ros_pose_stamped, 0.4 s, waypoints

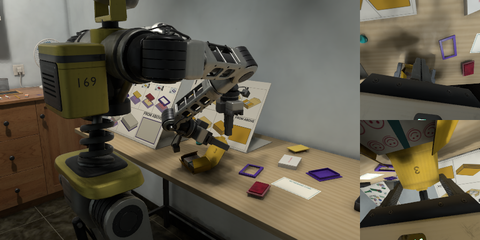R 425 -15 83, 84 -22 -50, 25 97 0, 95. L 465 -26 116, 0 0 -100, -25 -97 0, 1. Base. Camera -330 -755 461, 60 76 -27, 78 -62 -1
right_pose: {position: {x: 0.4246, y: -0.0148, z: 0.0829}, orientation: {x: 0.110, y: 0.859, z: -0.065, w: 0.495}}
right_gripper: {position: 0.0954}
left_pose: {position: {x: 0.4653, y: -0.0259, z: 0.1161}, orientation: {x: 0.992, y: -0.128, z: -0.001, w: 0.002}}
left_gripper: {position: 0.0008}
base: {forward: 0.0000, left: 0.0000, turn_left: 0.000}

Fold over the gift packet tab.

right_gripper: {position: 0.0926}
left_pose: {position: {x: 0.4612, y: -0.0237, z: 0.1117}, orientation: {x: 0.992, y: -0.128, z: 0.001, w: -0.002}}
left_gripper: {position: 0.0054}
base: {forward: -0.0001, left: 0.0000, turn_left: 0.000}
